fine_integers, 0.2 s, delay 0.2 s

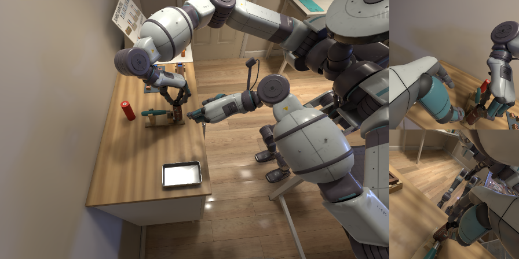R 788 -106 1012, 0 0 -100, -100 -1 0, 14, tips 22 41 153, 35 73 154, 8 77 154. L 728 24 1077, 35 -68 -64, -89 -46 0, 36, tips 22 -20 154, 21 -97 155, 8 -55 93. Base. Camera 857 422 1556, -15 -55 -82, -96 29 -2
78846,-10631,101241,22342,-22084,-94,1358,2191,4137,15267,3454,7347,15392,817,7724,15420,72803,2351,107716,21405,-13078,9952,3559,2151,-1970,15350,2121,-9685,15497,827,-5453,9276,0,0,0

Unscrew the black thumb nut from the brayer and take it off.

78728,-10467,101034,28424,-13444,42,192,2132,4443,15224,3411,7370,15450,819,7623,15421,72805,2379,107721,21400,-13077,9954,3597,2152,-1938,15353,2099,-9702,15496,819,-5463,9223,-4,1,1
